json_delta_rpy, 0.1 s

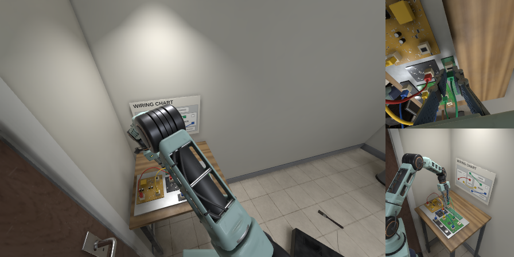R 493 301 80, 6 -33 -94, 97 24 -3, 17. Base. Camera 7 135 718, 80 0 -60, 0 -100 0

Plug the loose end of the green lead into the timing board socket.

{"arm": {"position": {"x": -0.3, "y": -0.5, "z": -1.1}, "rotation": {"roll": -0.9, "pitch": -0.2, "yaw": 0.6}, "grip": 0.00}}
